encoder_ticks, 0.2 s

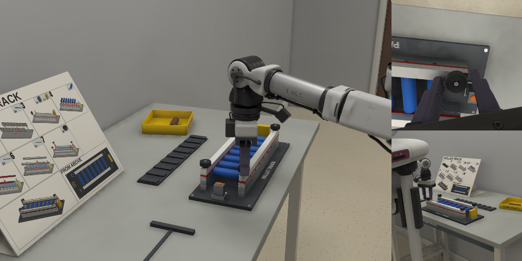R joints -70 100 78 116 76 96 138, 658 78 903, 0 -1 -100, 10 99 -1, 37. Torso joints 530. Base. Camera 812 1077 1354, -4 -94 -34, -100 4 -1
1251,3180,2933,3367,2909,3145,3619,37,530,0,0,2048

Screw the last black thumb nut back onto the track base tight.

1244,3213,2954,3368,2891,3110,3265,37,530,0,0,2048
